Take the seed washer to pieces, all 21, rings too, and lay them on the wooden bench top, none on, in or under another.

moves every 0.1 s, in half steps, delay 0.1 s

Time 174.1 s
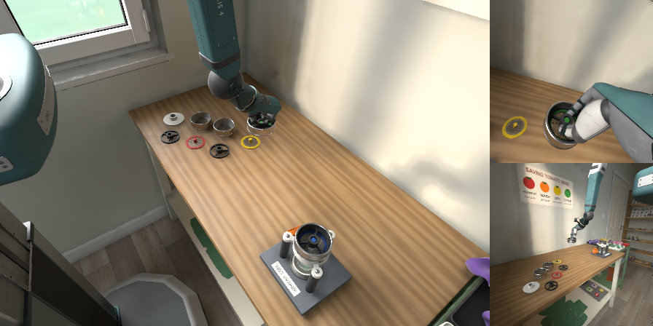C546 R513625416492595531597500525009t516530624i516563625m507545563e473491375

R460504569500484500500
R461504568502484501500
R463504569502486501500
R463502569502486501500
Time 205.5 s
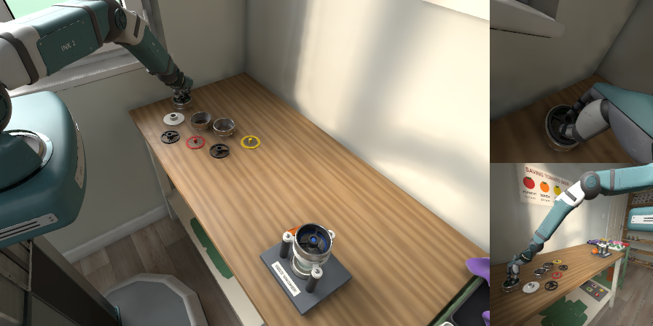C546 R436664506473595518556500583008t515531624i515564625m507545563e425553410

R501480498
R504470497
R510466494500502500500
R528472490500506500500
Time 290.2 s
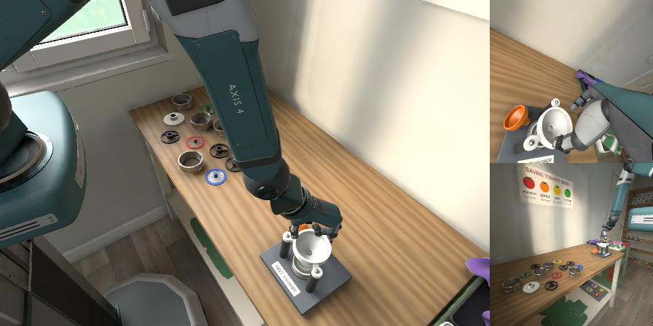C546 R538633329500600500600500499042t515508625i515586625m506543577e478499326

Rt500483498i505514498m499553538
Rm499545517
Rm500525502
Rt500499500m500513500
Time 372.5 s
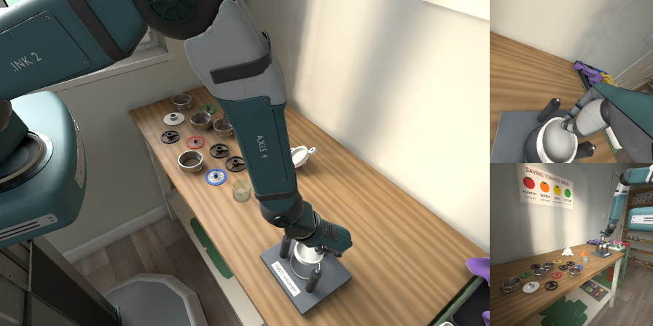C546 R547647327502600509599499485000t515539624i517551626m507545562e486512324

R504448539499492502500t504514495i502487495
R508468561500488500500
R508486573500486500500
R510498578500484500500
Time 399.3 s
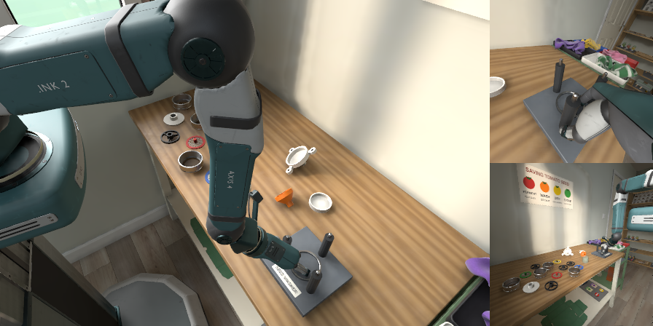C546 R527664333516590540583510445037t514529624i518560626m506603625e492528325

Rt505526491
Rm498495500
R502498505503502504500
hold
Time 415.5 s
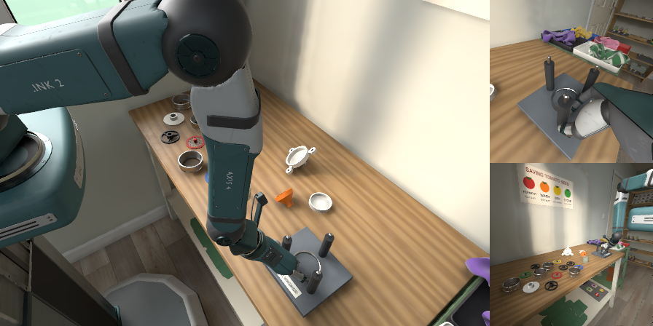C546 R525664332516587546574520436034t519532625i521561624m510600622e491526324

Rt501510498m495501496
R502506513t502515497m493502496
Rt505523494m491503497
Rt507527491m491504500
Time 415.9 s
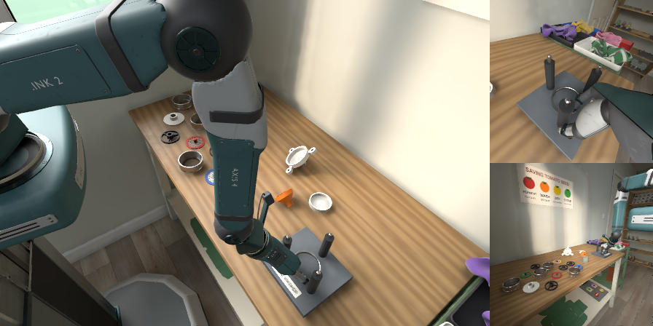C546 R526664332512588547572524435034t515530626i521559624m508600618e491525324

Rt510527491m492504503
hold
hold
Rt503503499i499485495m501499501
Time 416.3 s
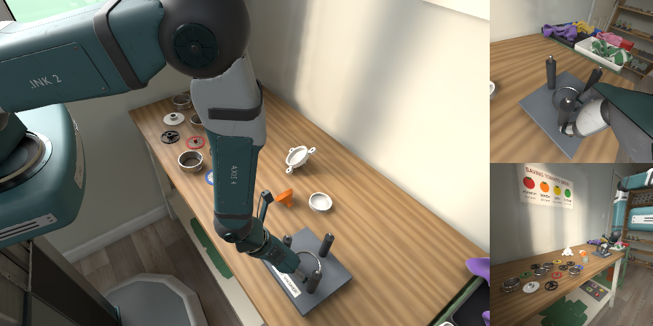C546 R525664333512588547573524436033t515533626i521561624m507601619e491524325

Rt501501500i500495499
Rt499500500i500501500m499501500
Rt500499499i501505500
Rt500497499i501506500m498502500
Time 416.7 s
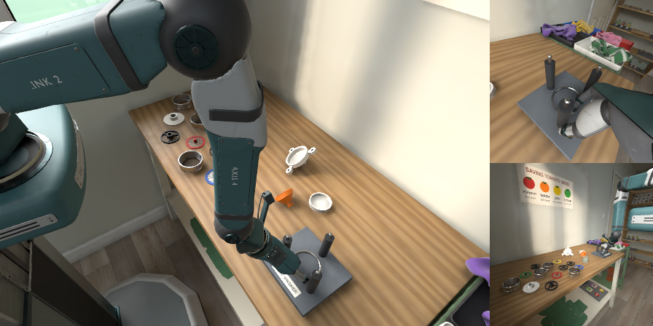C546 R526664332512588547572525435036t515529626i521561624m509600619e491524324

Rt501488498i499513501m497464487
Ri496510501m497445464
Rt500494499i495504501m498453454
Rt499500500i496498501m501479471
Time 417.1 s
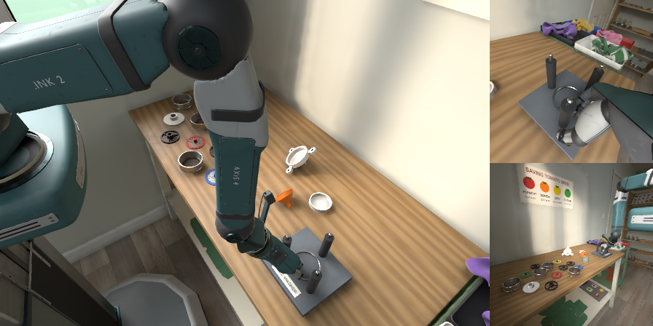C546 R526665333511587547572526435029t516520624i519574625m505554595e491525325

Rt500502500i497497500
Rt500502500i497497500m500499499
R496502500501500498500i497497499m500500499
R496498500499500497500i497497499m500500498
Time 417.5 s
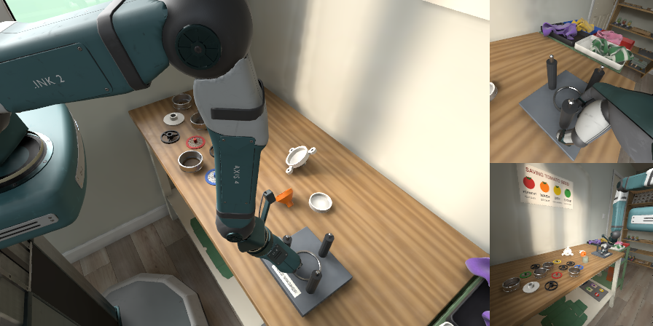C546 R526664333512587547572525435023t515521624i517574626m506544576e491525325

R496494500498498495500i497496499
R496490498498496492500
R496486498497496489500i499494499
R501484498498496487500i500497500
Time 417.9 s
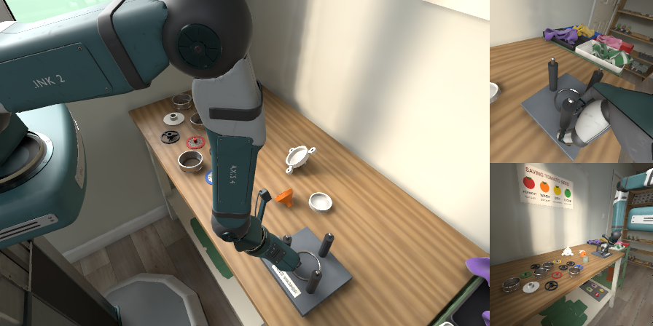C546 R526663333515587546574521436022t515521624i514572625m506544574e491525325

R504484500496496486500i501501500
R504482502497496485500
R502480501499498486500
R500480500499500486500
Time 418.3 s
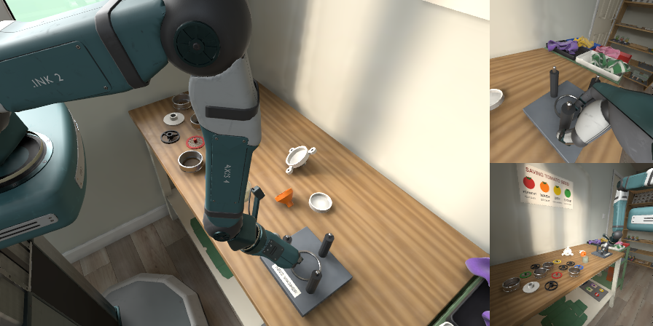C546 R527659333523586545578512438021t515521624i515572625m506544574e491524325

R498480499499500486500
R498480499499500486500
R497482501500500487500
R499486502501500489500
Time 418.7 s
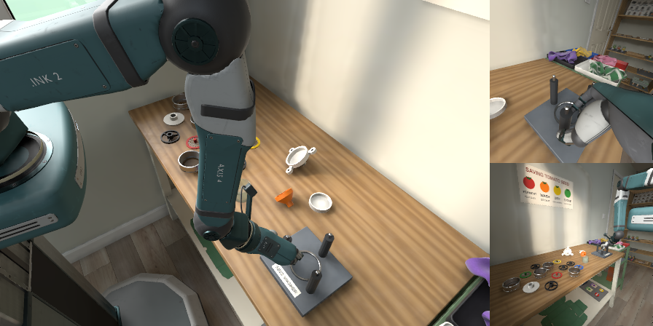C546 R527655333531584544579503438022t515521624i515572625m506544574e490523325

R499490502501500494500
R499494502500500496500
hold
hold
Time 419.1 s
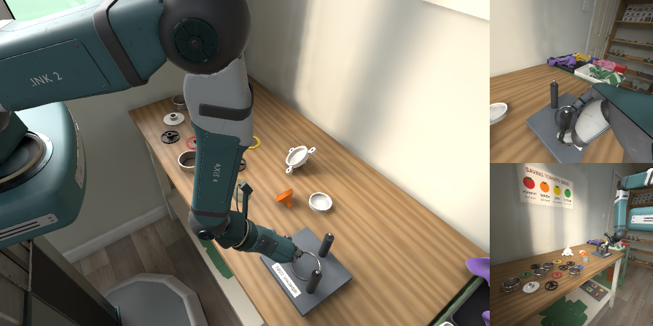C546 R526653333535582545579500438022t515521624i515572625m506544574e490523325

hold
R502500501t500505500i500496500
hold
R502500501t500505500i500496500
Rt500504500i500496500
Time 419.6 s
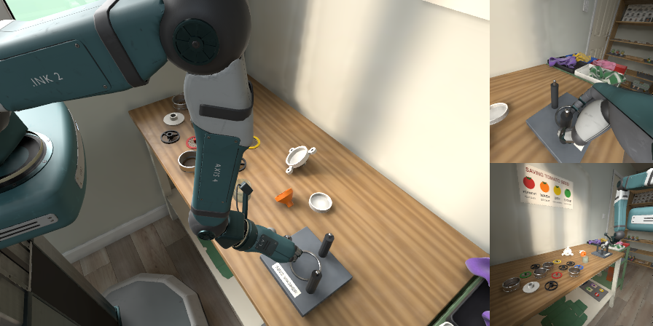C546 R527653333535582545579500438016t515525624i515569625m506544574e490524325

Rt500504500i500496500
Rt500499500i500496500
Ri500496500
Ri500496500
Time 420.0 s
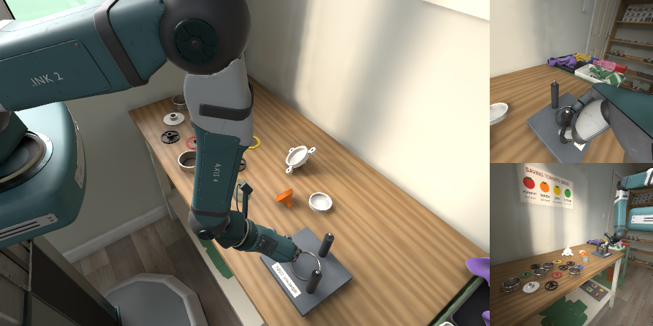C546 R527653333535582545579500438013t515526625i516564625m506544574e490524325

Ri500495500
Ri500495500
Ri501495500
Rt501514496i502487495m500500499
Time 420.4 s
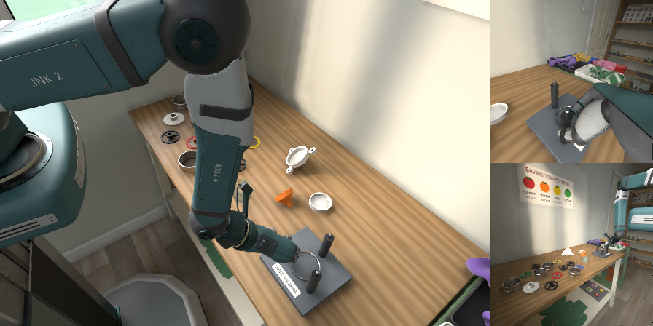C546 R527653333535582545579500438011t515525624i516560626m506544574e490524325

Rt503530490i505473487m500500497
Rt505542480i508462476
Ri508463477m500500497
Rt504541480i508462476m500500497
Rm500500497
Rm500500497
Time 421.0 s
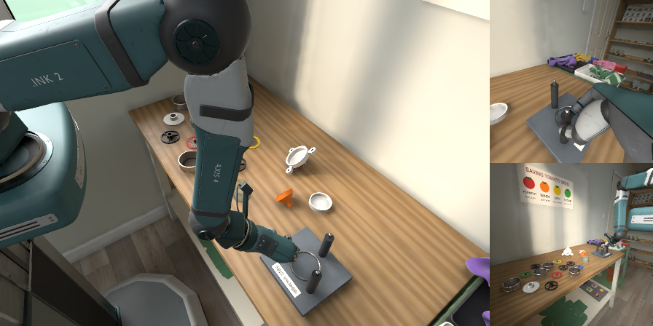C546 R527653333535582545579500438007t516529624i516558625m506544570e490524325

hold
Rm500500497
R500498500497498501500
R502498501493494505500m500500497
R502496501489488508500
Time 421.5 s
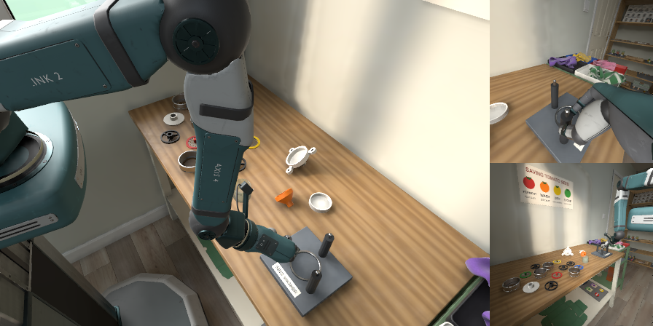C546 R527653333534583544579500439007t516529624i516558625m507544566e490524325

R501496503485486510500t504541480m500501497
R503496504485486510500
R503494504485484510500
R501494503486484508500
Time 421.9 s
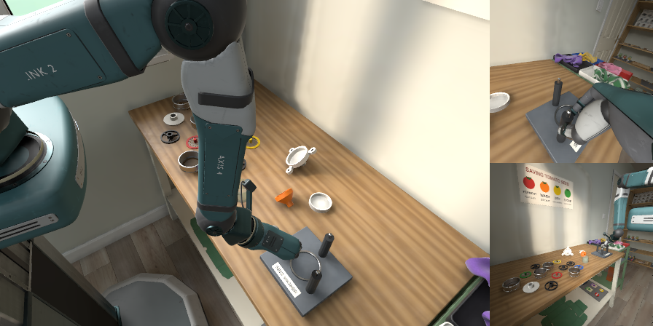C546 R527653333524589539585500447008t517528624i516558625m507545563e489520326

R503494504485482508500
R502494505487484507500
R500494504
hold
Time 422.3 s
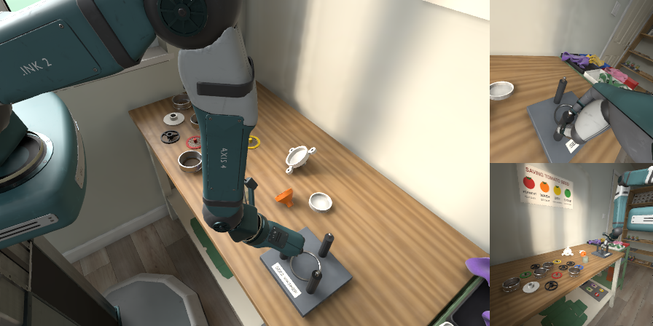C546 R527653333516593532590500456008t519528624i516558625m507545563e488517326

hold
hold
Rt499541479
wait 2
R500494504494492503500
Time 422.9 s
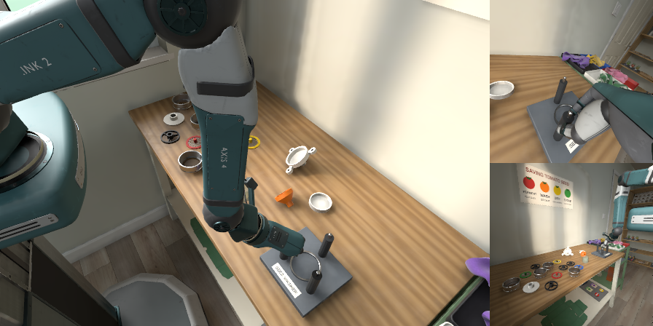C546 R527653333516593532590499456008t519528624i516558625m507545563e488517326

R501494507487484507500
R502494508485480508500
R501496507485480508500
R501496507485480506500
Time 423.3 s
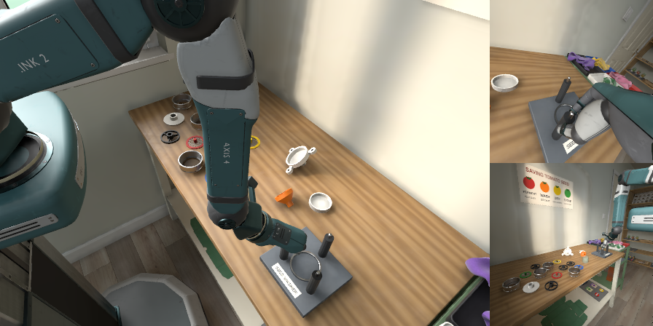C546 R527653333510596526594499465008t519528624i516558625m507545563e488516326

R502496505485480506500
R502496505484478505500t498541480
R502496505485478503500
R500496504491486504500
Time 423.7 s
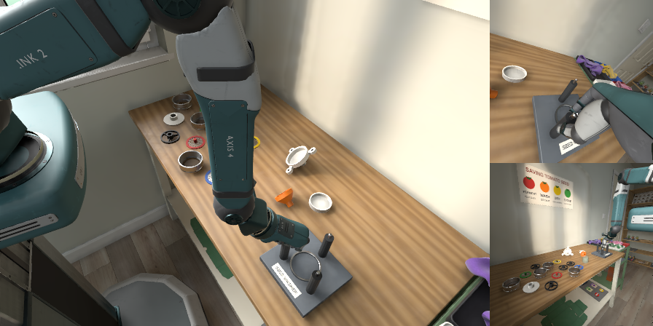C546 R527653334504599516598499479008t519529624i516558625m507545563e487514327

R501498503496494503500
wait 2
R499498502
hold
Rt496540480i508461476
hold
Rt497546474i509457469
R501498503493490501500t499550470i511454464
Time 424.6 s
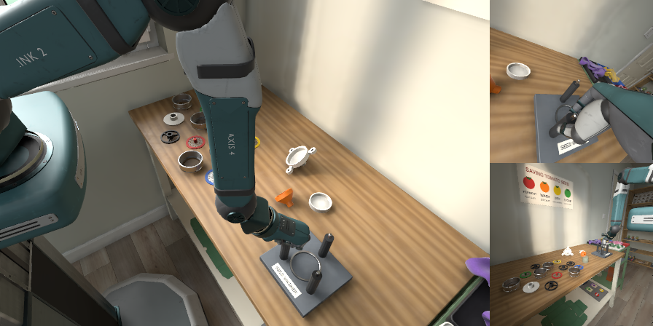C546 R527653334503599514599500483007t519529624i516558625m507545563e487514328

R502496505487480502500t499550469i511453463
R502496505483476502500t499550469
R503496504483476502500i511452462
R503496504484476500500
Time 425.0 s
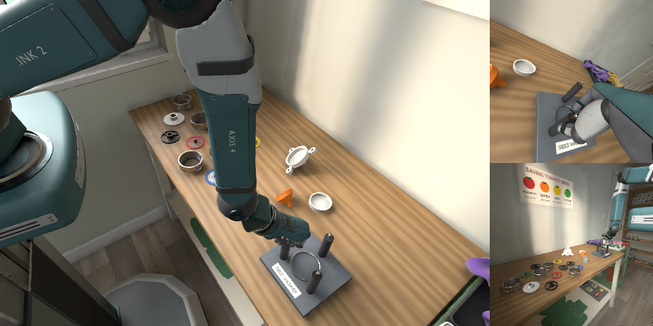C546 R527653334501600507600500493006t519531624i516559625m507545563e486513329

R503496504484474500500
R503496504482474499500
R503496504483474498500
R503496504483476498500
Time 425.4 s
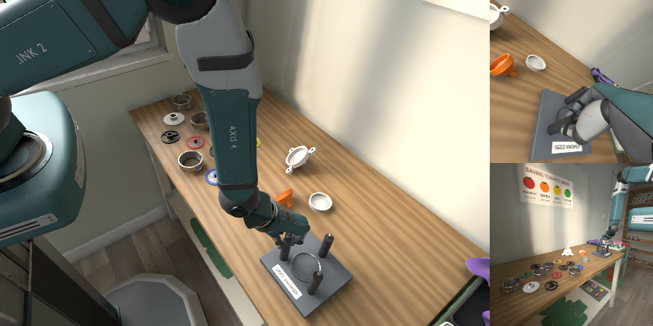C546 R527653335501600494599500512006t509531623i517558624m507546562e486513330

R504496502484476496500t512548471i509453464
R504494500484476496500i508455466
R503496499484478496500
R502496496490486497500t519548471i508457467
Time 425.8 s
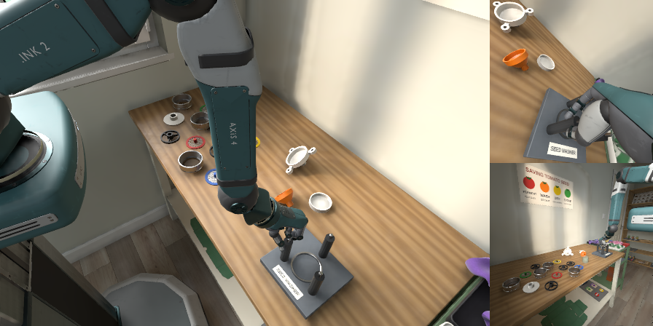C546 R527653335504599485596500526003t501532622i518555623m507546562e486513331

hold
R503498495497498501500t521548471
hold
Rt522549470i508457468
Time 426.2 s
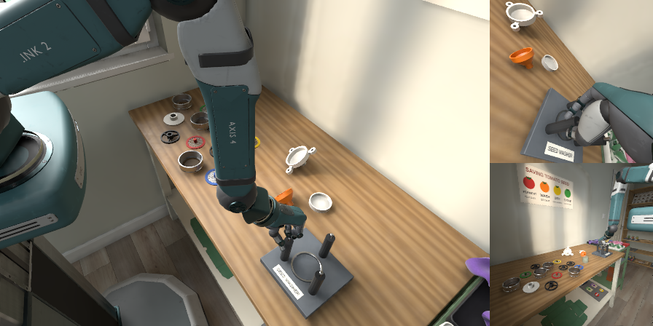C546 R527652335507598481595500532003t502532622i518555623m507545562e486513332

hold
Rt523549469i509457468
hold
hold
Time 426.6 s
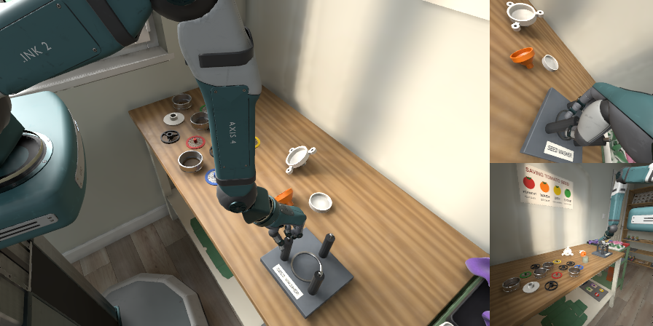C546 R527653336507598481595500532004t504531622i518556624m507545562e486513332

hold
Rt521550468
R500500500500500500500
hold
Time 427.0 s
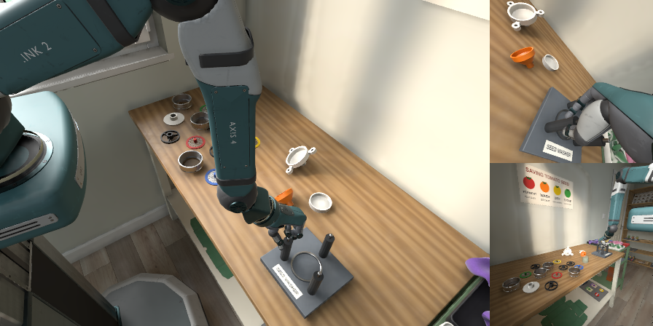C546 R527653335506598481595500532006t509531623i517557624m507545562e486513332

hold
hold
hold
Rt510531487i505471486
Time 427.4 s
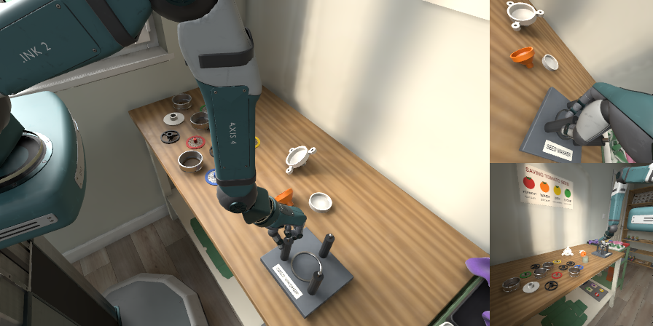C546 R527653335506598481595500532006t512531623i517558624m507545562e486513332

Rt500503499i500497499
Rt499498500i500502500
Rt499497500i500503500
Rt501492500i500509500m500500502
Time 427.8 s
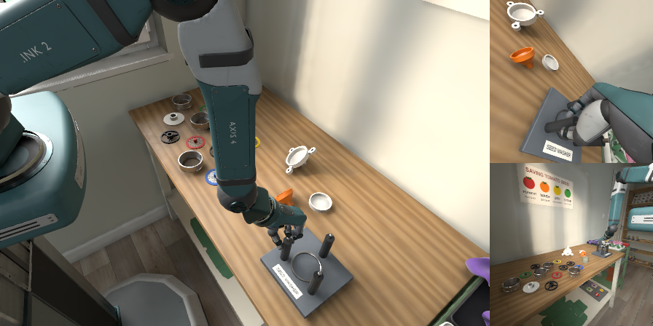C546 R527653336506598481595500532010t511528624i516560625m507545562e486513332

Rt503492500i499512500m500499505
Rt503496500i499507500m500498508
Rm500499505
Rt502502501m500498507
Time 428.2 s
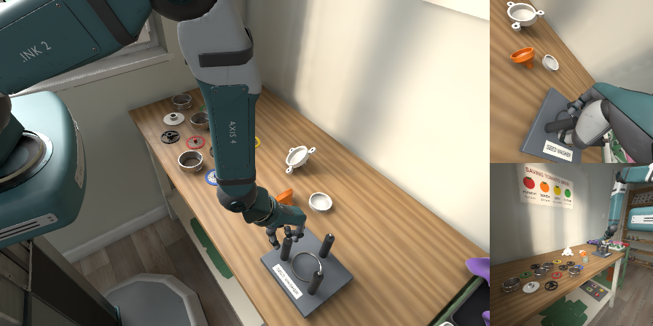C546 R527652336507598481595500532021t513521624i515570625m507543567e486513332

Rm499498507
R501502498m499499508
R503502495502502501500m499501507
R506502494504504502500m500502508
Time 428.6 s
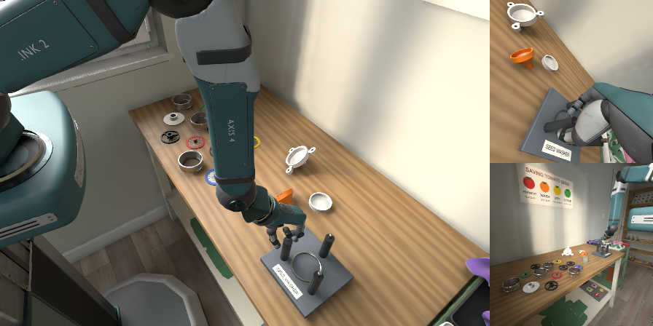C546 R527652335507598480595500533017t515523624i515570625m506541570e486512332

R504502497505508503500m500502508
R503502499506510501500m500503508
R500504500508510502500m500504508
R501504498508512502500m499504507
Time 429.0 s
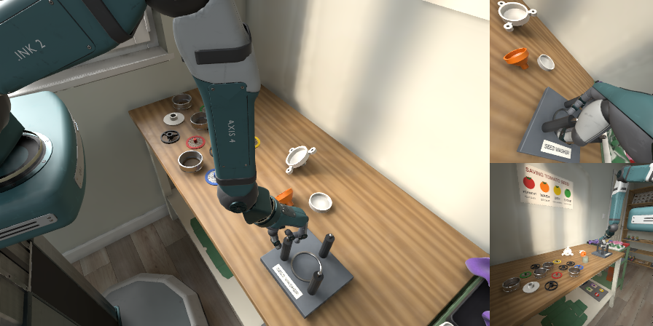C546 R527651334506598483596499527018t515523625i515570625m506543575e486511331

R499504497508512502500
R499500497508512502500m500502503
R499498497508512502500m500500498
R502498496508512502500m500499496
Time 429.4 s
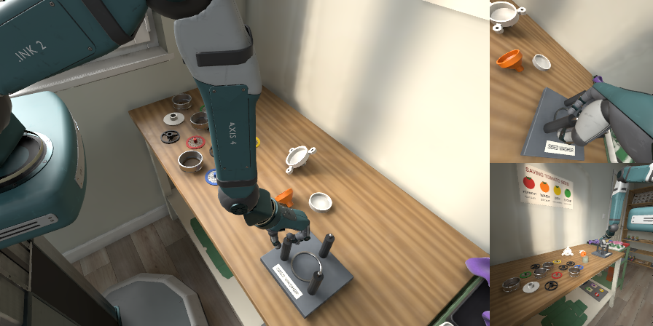C546 R527651334503599489598499519020t515523625i515570625m506546581e486512330

R502498496508512502500
R500496496509512500500m500499497
R497498496509512500500
R499498497508512502500m500499498
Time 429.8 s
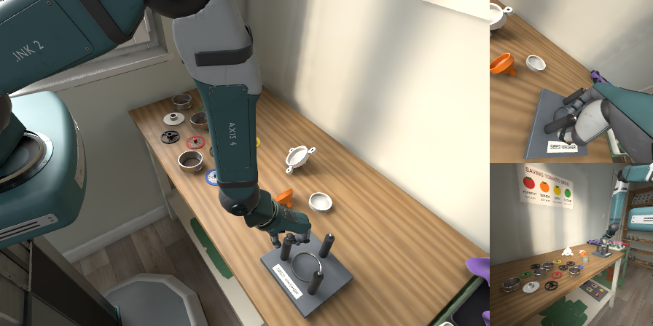C546 R527651334501600495599499510019t515523625i516570625m506545576e485511329

R499498497506510501500
R501498498504508500500
R499500497504506502500m500499499
R501502498502504501500
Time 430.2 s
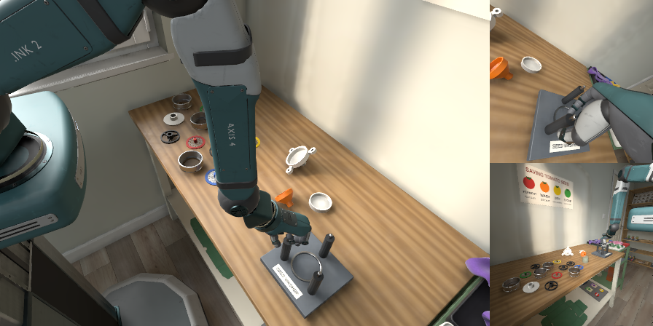C546 R527651333500600499600500504019t515523625i516570625m506544575e485511329

hold
R500500500
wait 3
R503500499
hold
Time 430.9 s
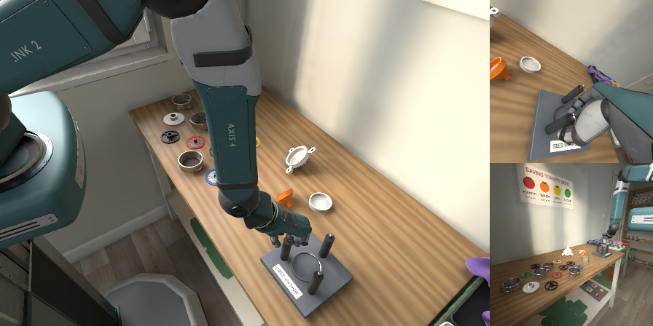C546 R527651333500600500600500503019t515523625i516570625m506543574e485511329

hold
hold
Rt500506500i499497500
hold
Rt500505500i500496500
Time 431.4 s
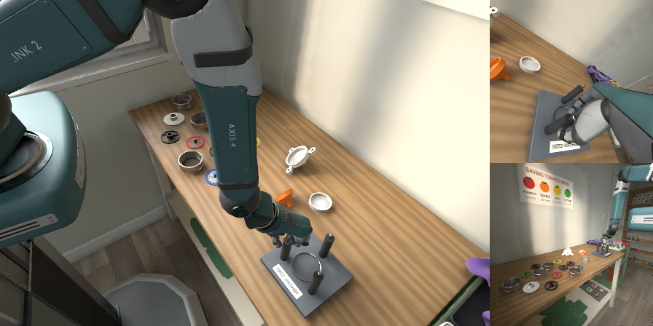C546 R528651333500600500600500502015t515526625i515569625m506543574e485511329

Rt500505500i500496500
Rt500500499i500496500
R501500498i500496500
Ri500496500
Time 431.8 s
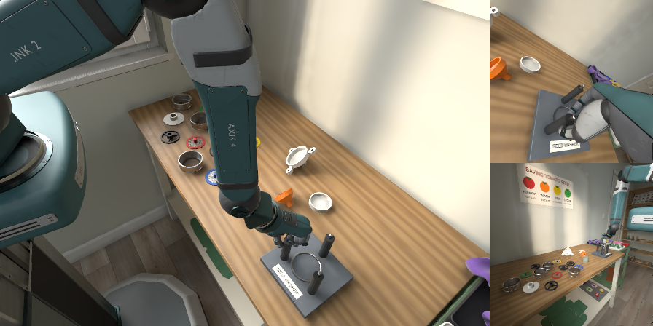C546 R527651333500600500600500502011t515528624i515564625m506543574e485511329

Ri500496500
Rt500499500i500495500
Ri500499500
Rt501504499i501496498m500500499
Rt501505499i501496498m500500497
Ri501495499
Rt500504500m500500497
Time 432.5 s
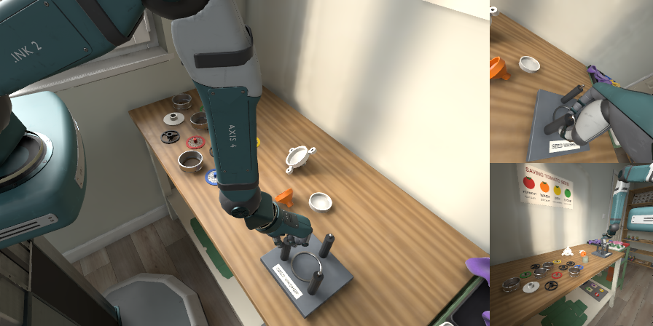C546 R528651333500600500600500502009t515528624i516561625m506544572e485511328

Rm500500497
Rt500505499m500500497
Rm500500497
Rm500500497
Ri501494498m500500497
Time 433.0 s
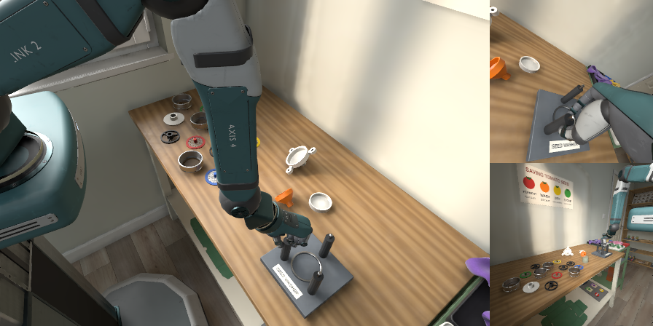C546 R528651333500600500600500502009t515528624i516561626m506544568e485511328

hold
Rt501505499m500501498
hold
Rt501506499i501494498m500501498
Ri501493498
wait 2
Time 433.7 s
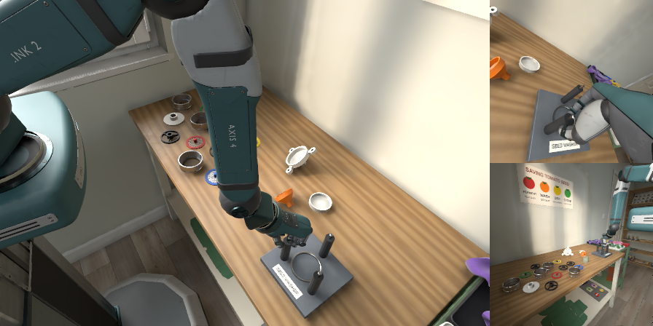C546 R528651333500600500600500502009t515529624i516560625m506545563e485511328

R499500502t501507499m500500499
hold
Ri501492497
R500500500t501508498i501491497
Rt501509497i502490496
Rt501510497i502489496
hold
Ri501489497
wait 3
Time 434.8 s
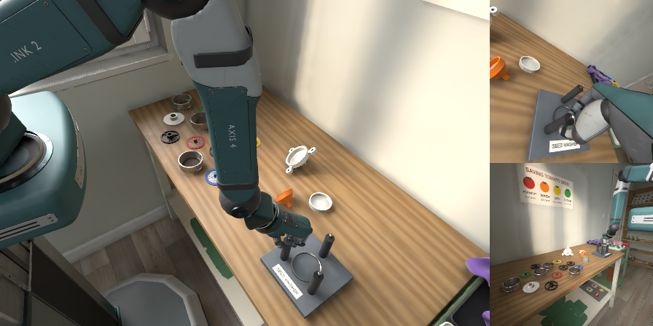C546 R527651333500600500600500502008t515529624i516560625m506545563e485511328

Rt501512497i502488496m500500501
Rt500500499i500500499m500500502
Rt500495500i500505500m500500503
hold
Rt501497500m500500502
Ri499501500m500500502
Rt501500500
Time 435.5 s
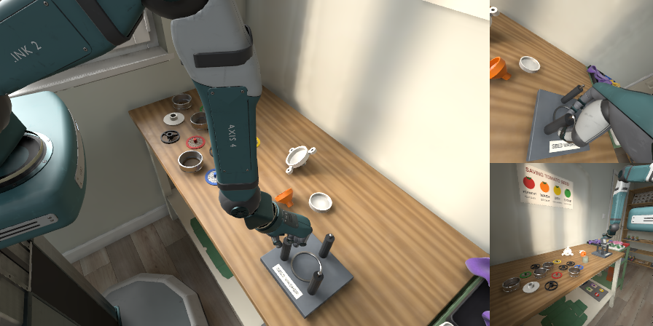C546 R527651333500600500600500502015t516525624i515565625m506545566e485511328

Rt501503500i500497500m500500502
Rt501510498i501490498
Rt501516497i503484496
Rt497516497i503484496
Rm500500501
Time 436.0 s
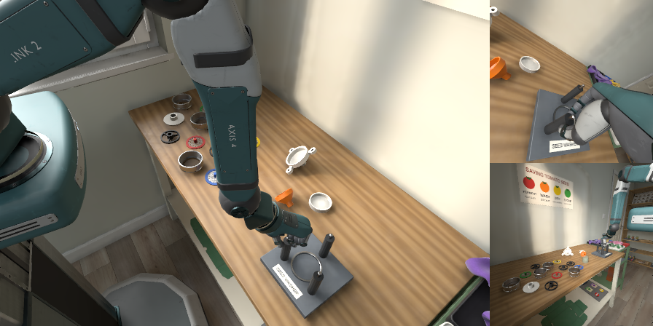C546 R527651333500600500600500502008t516529623i516560625m506545568e485511328

Rt497515496i502485495
Ri502484494
Rt499516495i504484494
Rt498517496
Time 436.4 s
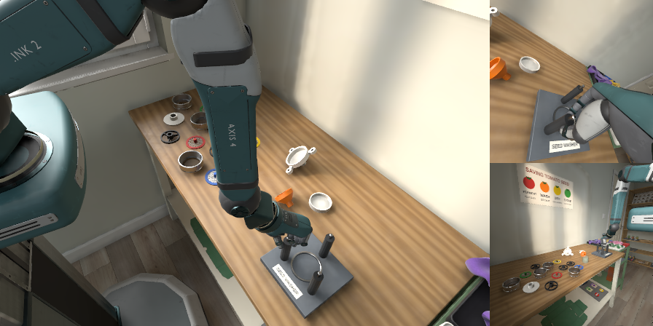C546 R528651333500600500600500502007t513530624i517560625m506545569e485511328

Rt499518496i503483494
hold
Rt503517497i499483495
Rt496502500i503496500
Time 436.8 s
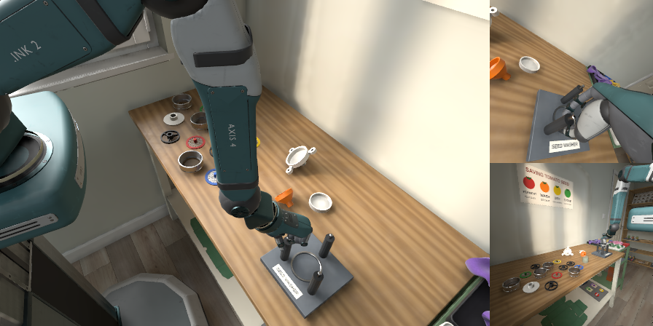C546 R528651333500600500600500502003t506534624i524558626m506545569e485511328

Rt496500500i504498499
Rt495497500i504501499
Rt497496500i501502499
Rt503493500i496505500
